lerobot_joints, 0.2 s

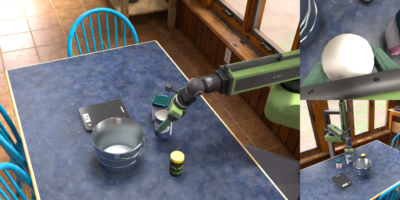R joints -45 5 -17 -65 -143, 546 400 845, 49 11 -86, 21 -98 0, 73. Torso joints 566. Camera 102 1611 2036, 30 -71 -64, -92 -40 3
{"j1.pos": -45.1, "j2.pos": 5.0, "j3.pos": -17.4, "j4.pos": -65.0, "j5.pos": -143.0, "grip.pos": 67, "t1.pos": 566.2}

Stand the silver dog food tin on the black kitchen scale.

{"j1.pos": -45.1, "j2.pos": 4.8, "j3.pos": -17.4, "j4.pos": -64.9, "j5.pos": -143.0, "grip.pos": 58, "t1.pos": 568.3}
